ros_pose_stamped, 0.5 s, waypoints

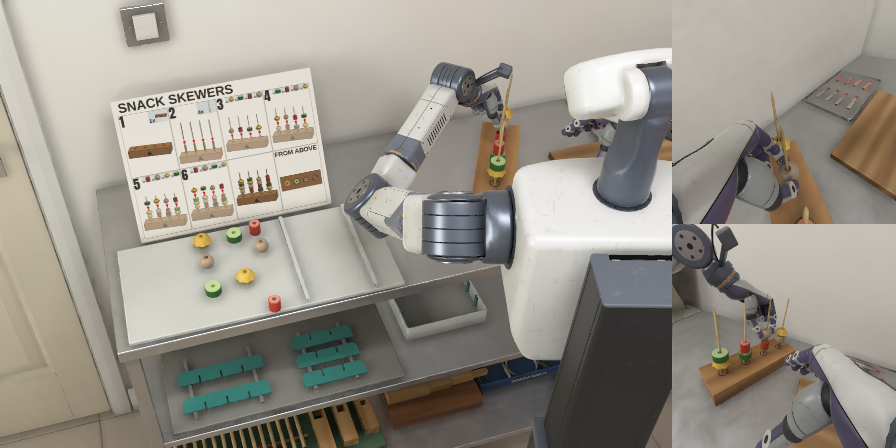R 535 -93 153, -3 48 -88, 94 32 14, 96, tips 15 -12 123, 21 106 124, 4 106 125, -13 107 122, -28 104 102. L 670 53 126, -9 -49 -87, -98 19 0, 11, tips 16 -29 125, 16 -64 125, 7 -44 66, -10 -42 59, -22 -40 54. Base. Camera -840 372 1261, 72 3 -69, 2 -100 -1
right_pose: {position: {x: 0.5355, y: -0.0929, z: 0.1530}, orientation: {x: -0.549, y: -0.798, z: -0.195, w: 0.155}}
right_gripper: {position: 0.0960}
right_thumb: {thumb_x: 0.0150, thumb_y: -0.0120, thumb_z: 0.1231}
right_index: {index_x: 0.0211, index_y: 0.1057, index_z: 0.1242}
right_middle: {middle_x: 0.0040, middle_y: 0.1062, middle_z: 0.1253}
right_ring: {ring_x: -0.0125, ring_y: 0.1067, ring_z: 0.1216}
right_little: {little_x: -0.0281, little_y: 0.1044, little_z: 0.1022}
left_pose: {position: {x: 0.6696, y: 0.0534, z: 0.1263}, orientation: {x: 0.614, y: -0.745, z: 0.166, w: 0.198}}
left_gripper: {position: 0.0107}
left_thumb: {thumb_x: 0.0155, thumb_y: -0.0285, thumb_z: 0.1247}
left_index: {index_x: 0.0155, index_y: -0.0644, index_z: 0.1253}
left_middle: {middle_x: 0.0068, middle_y: -0.0441, middle_z: 0.0665}
left_ring: {ring_x: -0.0100, ring_y: -0.0416, ring_z: 0.0594}
left_little: {little_x: -0.0218, little_y: -0.0405, little_z: 0.0537}
base: {forward: 0.0000, left: 0.0000, turn_left: 0.000}

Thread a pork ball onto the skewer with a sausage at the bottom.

right_pose: {position: {x: 0.5355, y: -0.0932, z: 0.1531}, orientation: {x: -0.549, y: -0.798, z: -0.195, w: 0.156}}
left_pose: {position: {x: 0.6693, y: 0.0531, z: 0.1174}, orientation: {x: 0.615, y: -0.745, z: 0.166, w: 0.198}}
left_gripper: {position: 0.0000}
left_thumb: {thumb_x: 0.0161, thumb_y: -0.0351, thumb_z: 0.1234}
left_index: {index_x: 0.0159, index_y: -0.0594, index_z: 0.1240}
left_middle: {middle_x: 0.0067, middle_y: -0.0440, middle_z: 0.0670}
left_ring: {ring_x: -0.0101, ring_y: -0.0411, ring_z: 0.0600}
left_little: {little_x: -0.0216, little_y: -0.0405, little_z: 0.0536}
base: {forward: -0.0001, left: -0.0002, turn_left: 0.000}
